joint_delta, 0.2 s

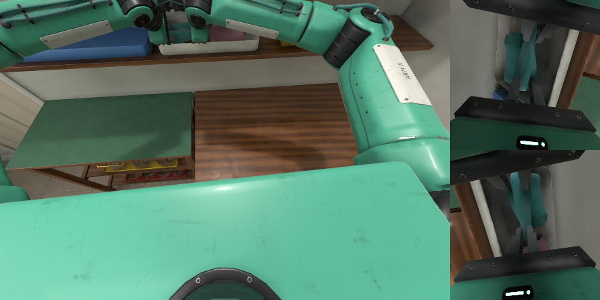R joints 92 16 -85 88 48 -72 -17, 755 32 1170, 74 16 -65, 66 -2 75, 10. L joints 100 36 -96 97 58 -57 -24, 757 121 1170, 73 -19 -66, -67 2 -74, 19. Torso joints 697. Base. Camera 119 -6 1467, 44 -5 -90, -11 -99 0

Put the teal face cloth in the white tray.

R501499500500497500500518 L501499501500495500502509 B500500500
